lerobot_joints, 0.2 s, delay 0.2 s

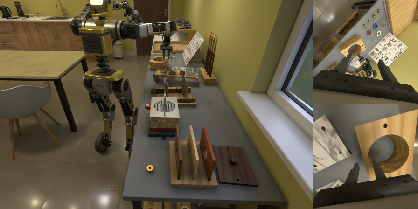R joints 91 47 -114 71 -81 68 23, 525 -342 115, 0 0 -100, 2 100 0, 38. L joints 108 14 -93 79 -79 61 117, 536 -73 386, 33 -47 -82, 67 -49 56, 75. Torso joints 438. Base. Camera -1099 -712 653, 80 23 -55, 28 -96 0
{"right_j1.pos": 90.7, "right_j2.pos": 46.5, "right_j3.pos": -113.6, "right_j4.pos": 70.5, "right_j5.pos": -81.4, "right_j6.pos": 68.5, "right_j7.pos": 23.3, "right_grip.pos": 35, "left_j1.pos": 108.5, "left_j2.pos": 14.2, "left_j3.pos": -92.7, "left_j4.pos": 78.6, "left_j5.pos": -79.1, "left_j6.pos": 60.6, "left_j7.pos": 116.8, "left_grip.pos": 68, "t1.pos": 437.5, "forward.pos": 0.0, "left.pos": 0.0, "turn_left.pos": 0.0}

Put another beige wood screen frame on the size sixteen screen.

{"right_j1.pos": 88.2, "right_j2.pos": 45.3, "right_j3.pos": -114.7, "right_j4.pos": 69.1, "right_j5.pos": -81.4, "right_j6.pos": 65.2, "right_j7.pos": 23.0, "right_grip.pos": 35, "left_j1.pos": 108.7, "left_j2.pos": 14.2, "left_j3.pos": -92.4, "left_j4.pos": 78.3, "left_j5.pos": -78.8, "left_j6.pos": 61.0, "left_j7.pos": 116.6, "left_grip.pos": 68, "t1.pos": 433.7, "forward.pos": -0.1, "left.pos": 0.0, "turn_left.pos": 0.0}
